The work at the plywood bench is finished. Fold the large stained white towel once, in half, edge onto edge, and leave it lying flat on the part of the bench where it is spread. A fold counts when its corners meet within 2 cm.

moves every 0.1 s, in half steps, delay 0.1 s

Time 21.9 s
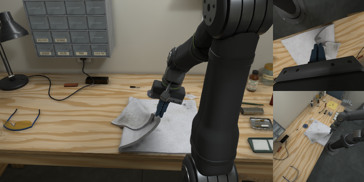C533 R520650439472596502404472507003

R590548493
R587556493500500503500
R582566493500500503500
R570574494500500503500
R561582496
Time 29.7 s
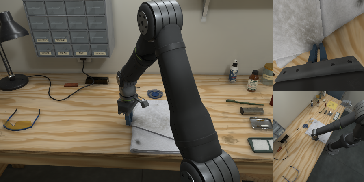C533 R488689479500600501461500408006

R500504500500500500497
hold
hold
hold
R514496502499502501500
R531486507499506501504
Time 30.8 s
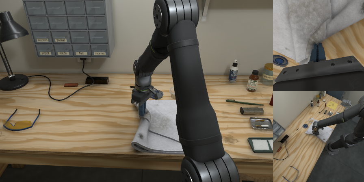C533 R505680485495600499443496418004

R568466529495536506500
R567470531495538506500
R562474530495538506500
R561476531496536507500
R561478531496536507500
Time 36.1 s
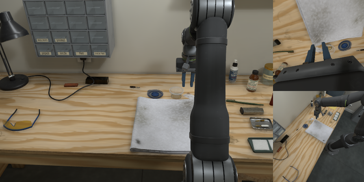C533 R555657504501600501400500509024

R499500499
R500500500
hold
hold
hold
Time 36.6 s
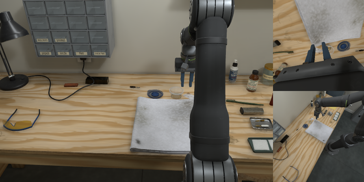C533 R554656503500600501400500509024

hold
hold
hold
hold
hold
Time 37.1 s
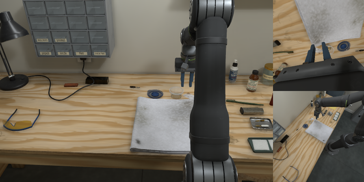C533 R554656503500600500400500509024

done
